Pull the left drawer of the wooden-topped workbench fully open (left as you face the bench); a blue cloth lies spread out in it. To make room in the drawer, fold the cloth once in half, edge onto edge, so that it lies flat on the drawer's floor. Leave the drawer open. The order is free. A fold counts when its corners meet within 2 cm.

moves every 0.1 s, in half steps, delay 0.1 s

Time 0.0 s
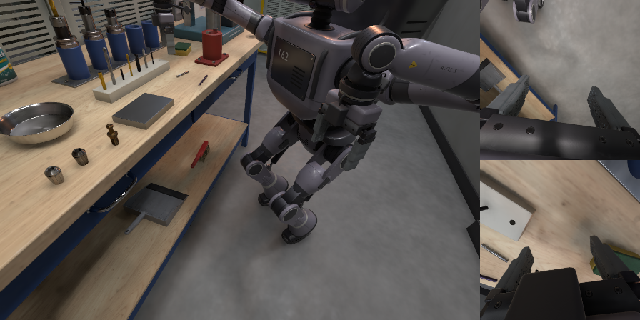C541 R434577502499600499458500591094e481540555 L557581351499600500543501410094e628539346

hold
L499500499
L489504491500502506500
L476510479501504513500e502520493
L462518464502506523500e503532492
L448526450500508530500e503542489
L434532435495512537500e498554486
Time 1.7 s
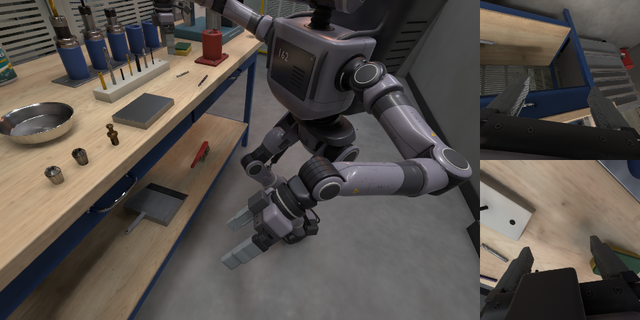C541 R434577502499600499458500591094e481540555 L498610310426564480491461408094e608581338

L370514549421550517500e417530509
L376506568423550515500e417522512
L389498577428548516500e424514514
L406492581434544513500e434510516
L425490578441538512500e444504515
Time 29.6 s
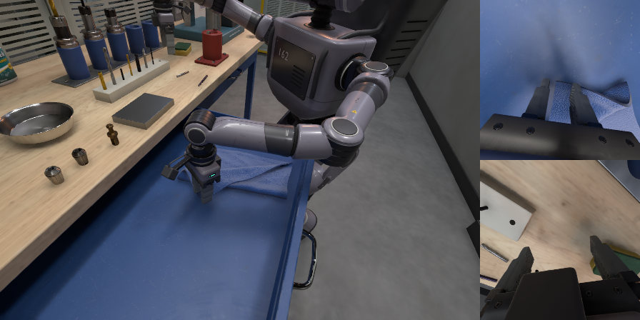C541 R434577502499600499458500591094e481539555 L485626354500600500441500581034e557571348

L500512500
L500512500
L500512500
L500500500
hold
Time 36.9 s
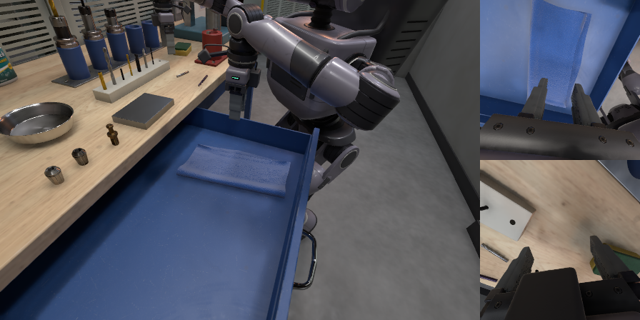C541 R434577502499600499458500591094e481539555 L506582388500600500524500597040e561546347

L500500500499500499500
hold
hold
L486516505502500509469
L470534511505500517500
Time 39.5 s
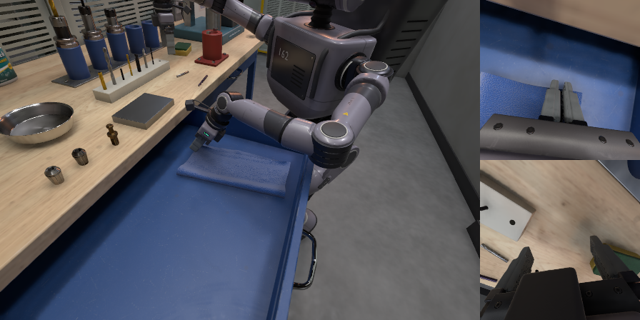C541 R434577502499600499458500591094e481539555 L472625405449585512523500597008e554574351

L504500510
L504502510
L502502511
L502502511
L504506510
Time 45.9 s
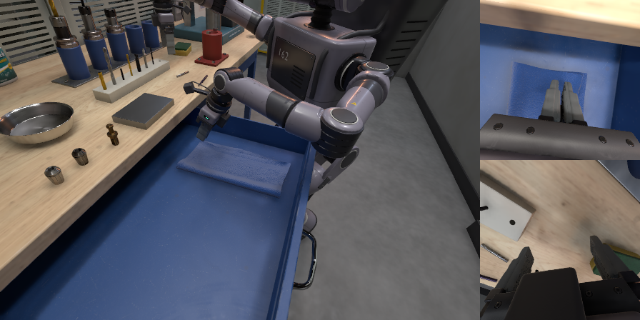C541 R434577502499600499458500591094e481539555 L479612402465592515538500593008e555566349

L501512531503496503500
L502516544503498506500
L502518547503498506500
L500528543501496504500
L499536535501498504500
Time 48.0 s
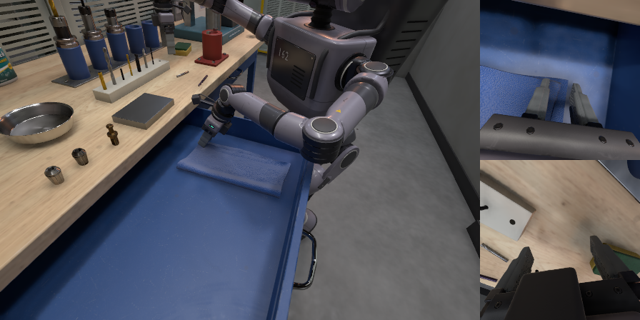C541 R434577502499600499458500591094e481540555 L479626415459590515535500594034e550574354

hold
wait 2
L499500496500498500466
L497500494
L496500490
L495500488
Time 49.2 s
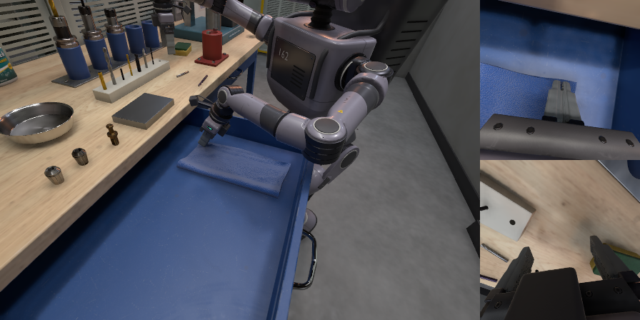C541 R434577502499600499458500591094e481539555 L478626412459590515534500594003e551574353

L499476490
L501464489
L502456487
L503452489
L506454495
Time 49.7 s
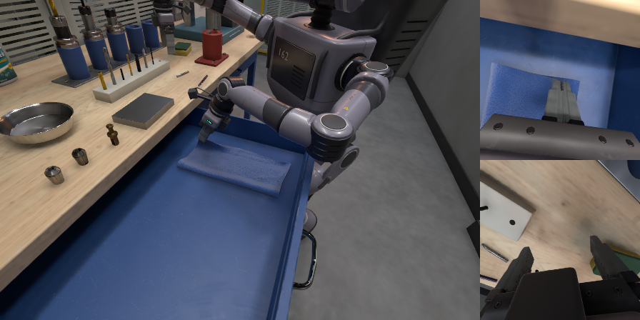C541 R434577502499600499458500591094e481539555 L478616409459590515534500594003e553569351

L508466506
L509478513
L506488513
hold
hold
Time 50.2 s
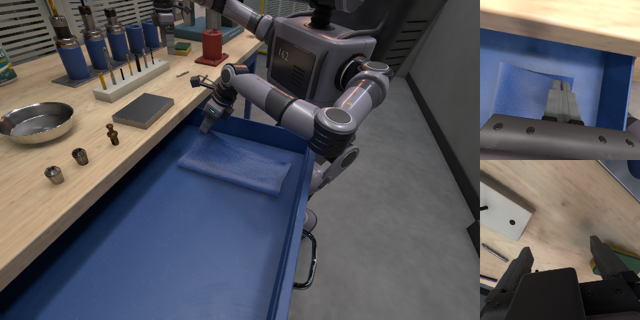C541 R434577502499600499458500591094e481539555 L480611410459590515534500594003e552567351

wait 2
L502488493
L502474485
L503462479
L505458479
L507460483
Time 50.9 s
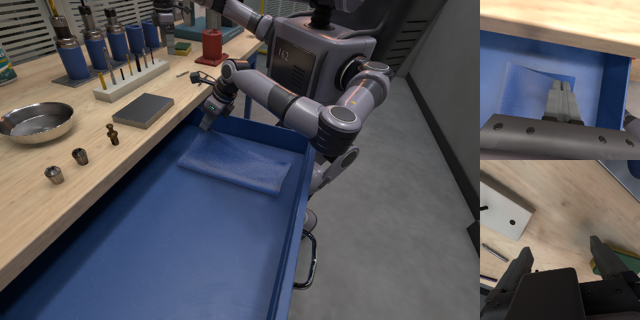C541 R434577502499600499458500591094e481539555 L480605407459590515534500594003e555564349

L506470492
L501498501
L497524511
L493542519
L493552522
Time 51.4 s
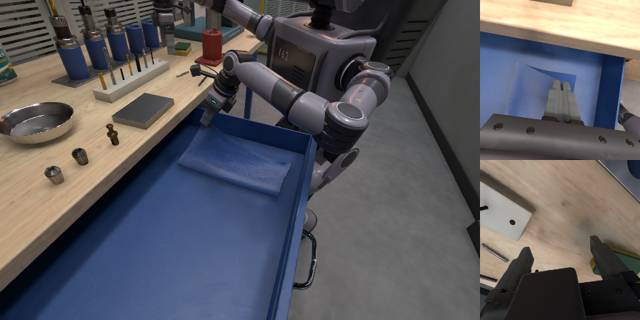C541 R434577502499600499458500591094e481539555 L481603407459590515534500594003e554564349

L494556527
L494558527e487522512
L494558524
L495554518
L498544513
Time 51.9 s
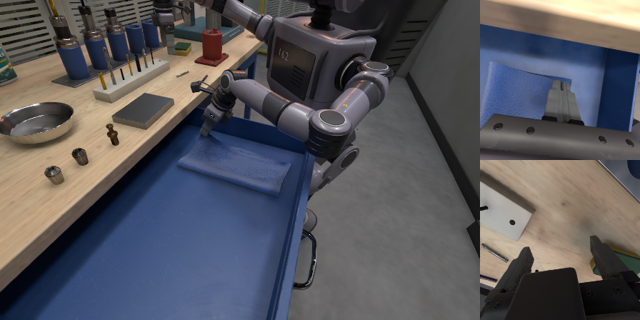C541 R434577502499600499458500591094e481540555 L479618414459590515534500594003e550571353

L498534510
L498518504
hold
hold
L500500500500500500540
L500500500500500500540
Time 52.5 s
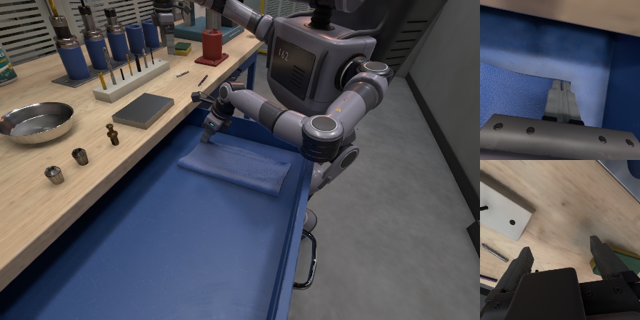C541 R434577502499600499458500591094e481540555 L479624415459590515534500594003e550574354

L500500500500500500540
L500500500500500500539
hold
hold
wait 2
L500496500
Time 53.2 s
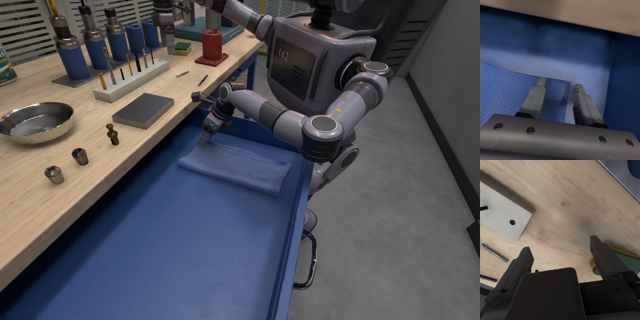C541 R434577502499600499458500591094e481540555 L479624415459590515534500594044e550574354

L503480500
L506460497499500499500
L512444484496500490500
L517440468494500484500
L518446466494500484500
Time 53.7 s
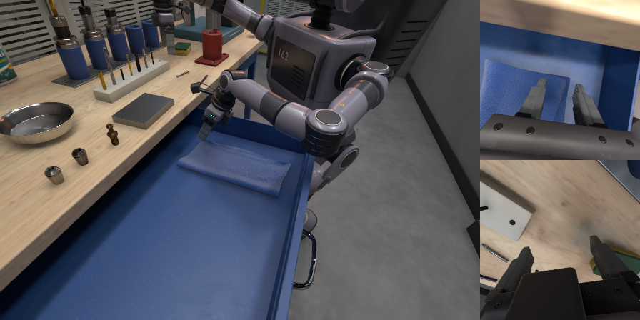C541 R434577502499600499458500591094e481540555 L481614412465593513534500594044e550567353

L514458471496500487500
L508476485499500493500
hold
L500502500499500499500
hold
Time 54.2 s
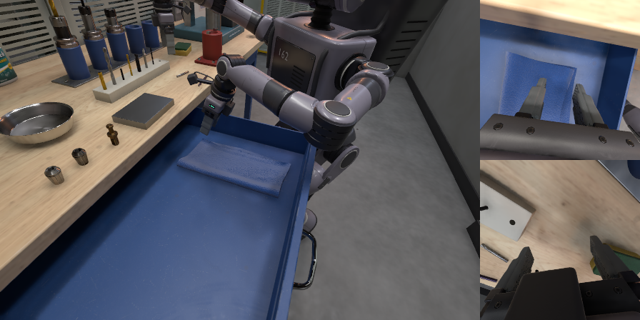C541 R434577502499600499458500591094e481540555 L483608408471595511534500594044e551563352

L497502503501500501465
L487514512505500512500
L474530525507500523500
L467542532508500527500
L467544532510500526500
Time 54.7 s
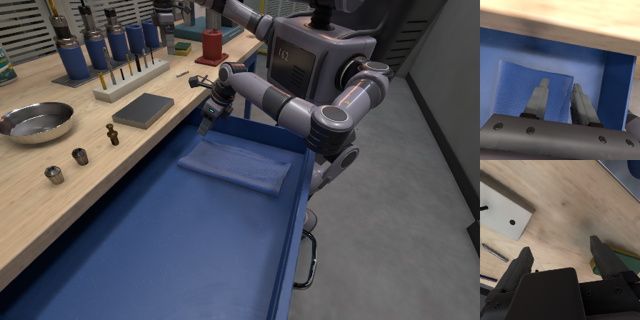C541 R434577502499600499458500591094e481540555 L478614412458590515534500594008e551569352

L476544524507500520500
L485538516
L494522508
L499506501
hold
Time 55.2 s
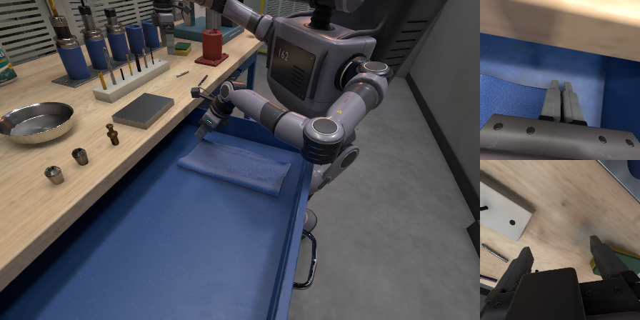C541 R434577502499600499458500591094e481540555 L475621416450585518534500594008e551575353

hold
L500500500
L500504500
L501510501e500498500
L501512504
L501510504
L503510506
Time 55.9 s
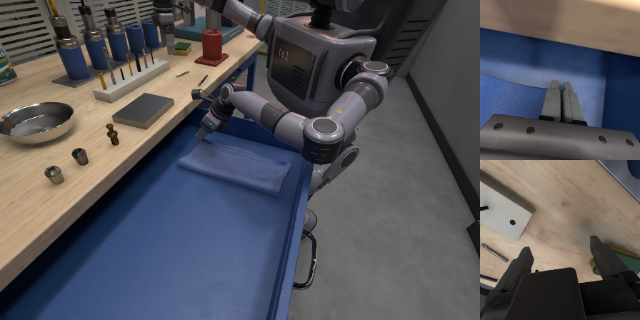C541 R434577502499600499458500591094e481539555 L475623417450585518534500594008e551575354

L503510506
L501510504
L500512503
L501512501
L501512501
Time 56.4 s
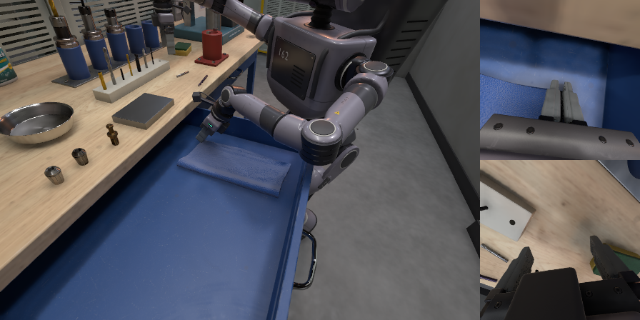C541 R434577502499600499458500591094e481539555 L475626418450585518534500594008e550576354

L501514501
L501514501
L500500500
hold
hold
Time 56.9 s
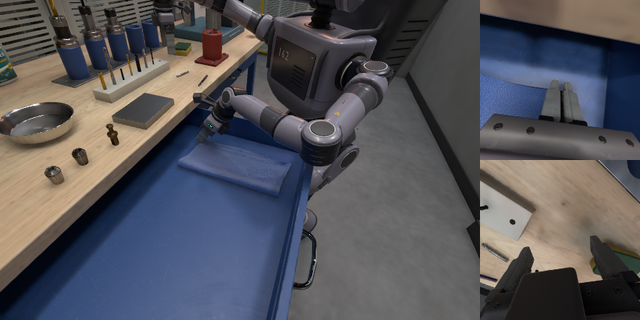C541 R434577502499600499458500591094e481539555 L475625418450585518534500594008e550576354

hold
hold
hold
L503486500500502500536
L506468497501502499500
L512450487498500491500
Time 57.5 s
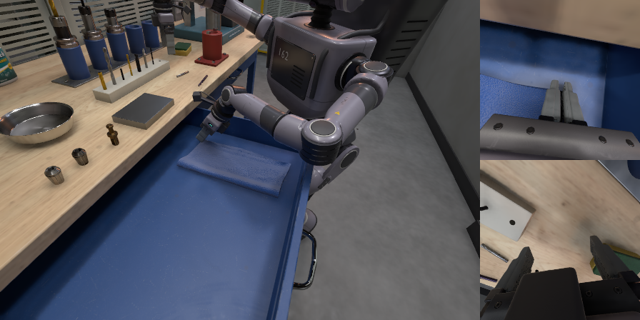C541 R434577502499600499458500591094e481539555 L476623418451585518535500594008e551575353

L521440476492500483500
L527440470491500475500
L530444468491500475500
L527454473493500480500
L520466480494500484500
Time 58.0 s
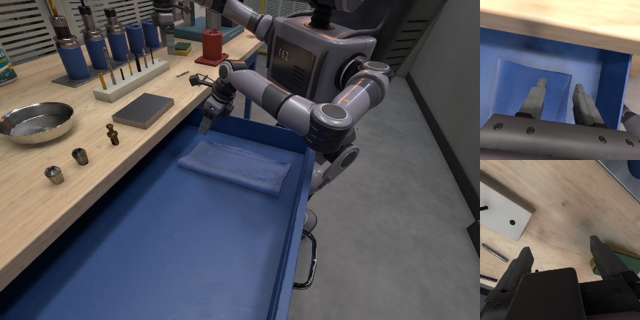C541 R434577502499600499458500591094e481539555 L483608410467594512535500594044e551564352

L509484489496500490500
L503494497
hold
L500500500
L501498499
L512490492499500496500
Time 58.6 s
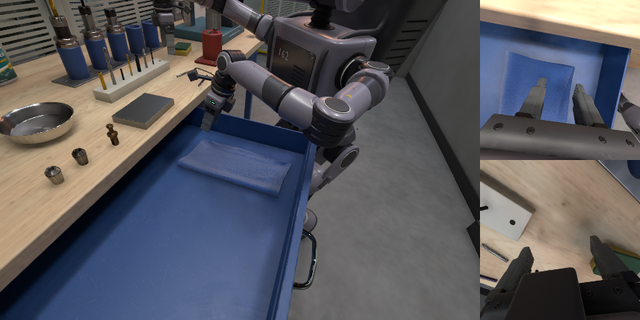C541 R434577502499600499458500591094e481539555 L484605409472595511535500594044e550562352

L524476484498500491500
L537464475496500487500
L547454469494500484500
L555446462493498480500
L558442459493498480500
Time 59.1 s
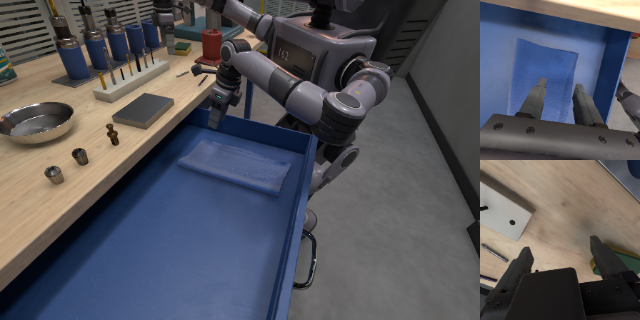C541 R434577502499600499458500591094e481539555 L493597403482598507535500594044e554556349

L557442462494500478500
L553448466493500480500e520464493
L541458471494500484500e520460495
L531470478495500488500e519462497
L516484488499500493500e510478499
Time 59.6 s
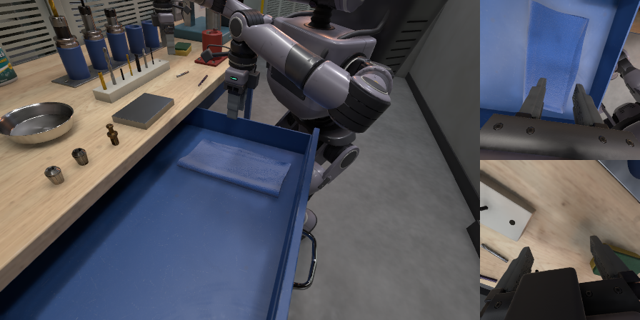C541 R434577502499600499458500591094e481539555 L506583394498600501534500594044e560546347

hold
hold
L500500500
hold
hold
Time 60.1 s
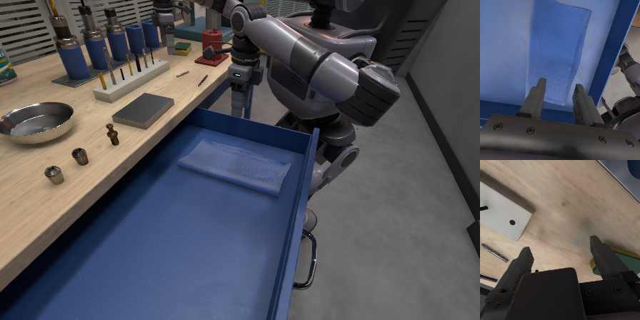C541 R434577502499600499458500591094e481539555 L507582393500600501534499594044e561545347

hold
hold
hold
hold
hold
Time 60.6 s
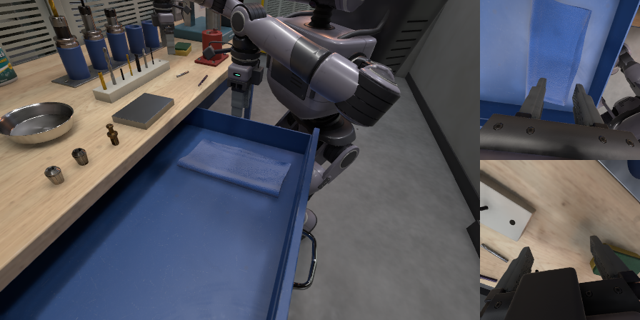C541 R434577502499600499458500591094e481539555 L507582393500600501534499594044e561545347

done
